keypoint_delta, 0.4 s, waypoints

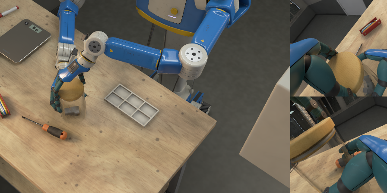R -204 1321 895, 60 29 -74, -77 0 -63, 96, tips 14 -10 123, 21 106 124, 4 100 126. L -199 1230 897, -3 100 0, 82 2 57, 94, tips 14 4 124, 22 -105 124, 3 -103 125. Camera 2305, 5 82 58, 100 -6 0

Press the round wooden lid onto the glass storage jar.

R499501499490499492511499508t500516503i500491503m500488500 L499521499492498494517503512t503465500i499522505m501515501
